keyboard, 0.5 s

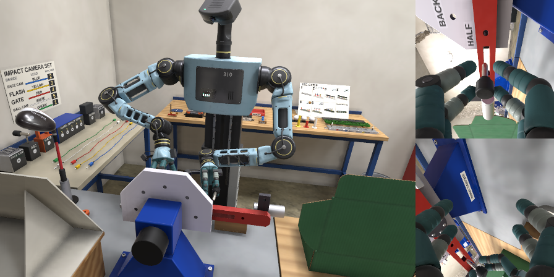R -134 540 825, 14 75 -65, 34 58 74, 75, tips 19 -46 131, 19 45 131, -19 45 131, -19 -45 131. L 32 510 761, 6 -1 -100, 5 100 -1, 19, tips 19 17 131, 19 -18 131, -19 -18 131, -19 18 131. Base. Camera 1513, 2 39 92, 100 -4 0

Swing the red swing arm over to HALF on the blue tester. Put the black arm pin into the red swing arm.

R> a85 f52 w44 i20 e30 l5 L> a21 f1 s4 q2 j1
